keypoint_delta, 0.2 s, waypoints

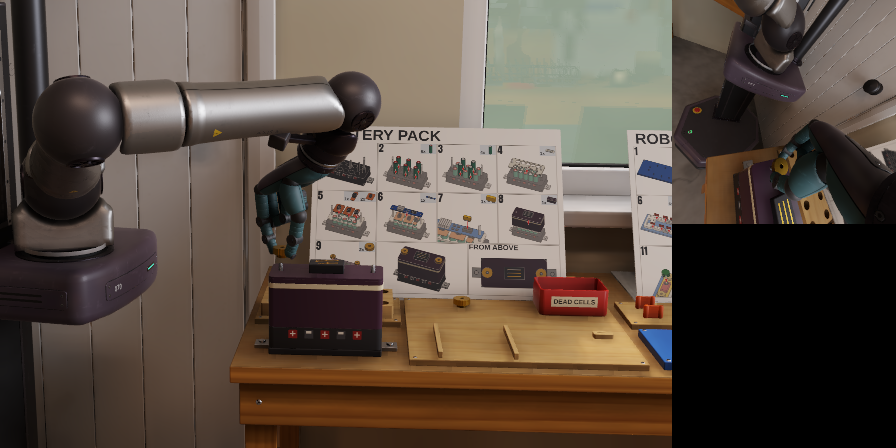R -73 339 1364, 0 100 0, -74 0 67, 11, tips 16 27 124, 15 60 126, 7 45 63, -11 43 56, -22 41 51. Base. Camera 475, 0 22 98, 100 -1 0

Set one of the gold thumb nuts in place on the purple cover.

R498505501492499507508499492t502515496i503485495m500500500r500500500l500500500 B500500500
